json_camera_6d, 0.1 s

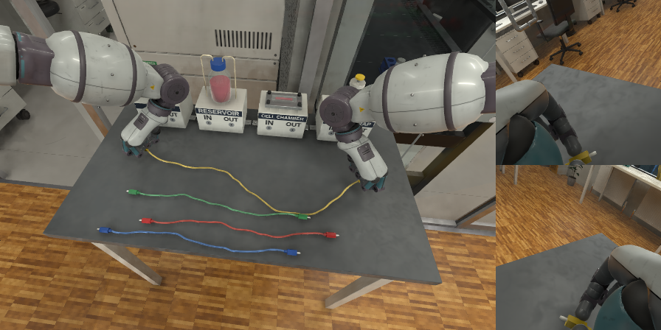R 337 47 720, 19 52 83, 40 74 -55, 0, tips 25 43 133, 27 70 136, 9 56 79. L -332 -48 788, -15 49 86, 63 -62 47, 0, tips 25 -42 133, 27 -69 136, 9 -55 79. Base. Head 7 53. Camera 631, 0 -60 -80
{"right": {"position": [0.337, 0.047, 0.720], "rotation": [0.897, -0.437, 0.063, 0.397, 0.737, -0.547], "gripper": 0.000, "thumb": [0.025, 0.043, 0.133], "index": [0.027, 0.070, 0.136], "middle": [0.009, 0.056, 0.079]}, "left": {"position": [-0.332, -0.048, 0.788], "rotation": [-0.758, -0.615, 0.215, 0.633, -0.617, 0.467], "gripper": 0.000, "thumb": [0.025, -0.042, 0.133], "index": [0.027, -0.069, 0.136], "middle": [0.009, -0.055, 0.079]}, "base": [0.000, 0.000, 0.000], "head": [0.122, 0.925]}

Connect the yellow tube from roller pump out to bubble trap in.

{"right": {"position": [0.329, 0.041, 0.724], "rotation": [0.861, -0.497, 0.110, 0.475, 0.706, -0.526], "gripper": 0.000, "thumb": [0.025, 0.046, 0.132], "index": [0.028, 0.066, 0.134], "middle": [0.009, 0.056, 0.079]}, "left": {"position": [-0.327, -0.051, 0.789], "rotation": [-0.702, -0.666, 0.253, 0.698, -0.571, 0.432], "gripper": 0.000, "thumb": [0.026, -0.046, 0.131], "index": [0.028, -0.064, 0.133], "middle": [0.009, -0.055, 0.079]}, "base": [0.000, 0.000, 0.000], "head": [0.123, 0.925]}
